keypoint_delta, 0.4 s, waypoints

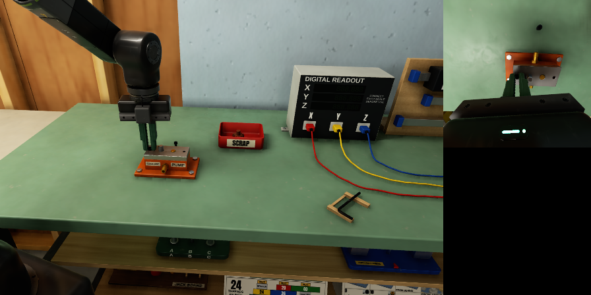R -170 347 625, -1 100 1, 100 1 7, 8. Camera 415, 1 49 87, 100 -2 0

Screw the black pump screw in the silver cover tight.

R500499500507501514492501486
